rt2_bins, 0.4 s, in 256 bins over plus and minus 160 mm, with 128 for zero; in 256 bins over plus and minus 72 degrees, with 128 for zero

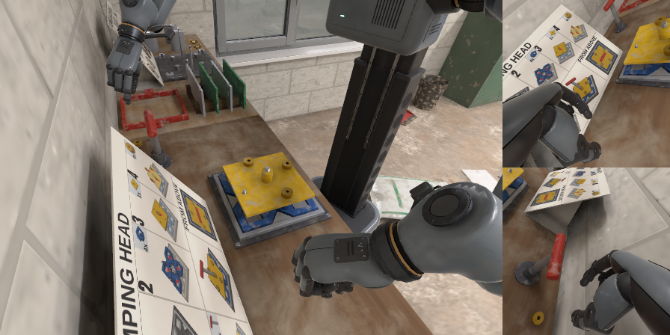R 688 -337 968, 20 -17 -97, 71 71 2, 24, tips 17 19 123, 26 74 125, 6 44 75, -13 40 66. L 686 328 915, 0 0 -100, -57 82 0, 24, tips 17 -19 124, 26 -74 125, 6 -44 75, -13 -41 66. Camera 906 402 1324, -51 -55 -66, -75 66 2

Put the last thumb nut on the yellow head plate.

0 135 111 88 125 128 135 191 128 128 128 128 128 128 128 128 128 128 128 128 128 128 128 128 128 128 191 128 128 128 128 128 128 128 128 128 128 128 128
